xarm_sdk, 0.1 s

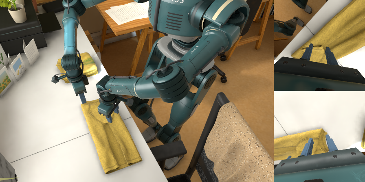R 456 -139 69, -4 6 -100, -28 -96 -5, 43. L 405 30 62, -8 -3 -100, 93 37 -8, 42. Base. Camera 726 572 931, -42 -51 -75, -77 63 1
right.set_servo_cartesian([456.1, -139.1, 69.1, -177.4, 2.9, -16.2])
right.set_gripper_position(330)
left.set_servo_cartesian([404.6, 30.0, 62.4, -175.3, -0.2, 111.5])
left.set_gripper_position(326)
base.move(0.0, 0.0, 0.0)

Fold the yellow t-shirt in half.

right.set_servo_cartesian([456.6, -138.5, 66.1, -177.3, 2.9, -16.2])
left.set_servo_cartesian([387.9, 4.5, 62.2, -176.6, 0.3, 119.5])
base.move(-0.2, 0.0, 0.0)
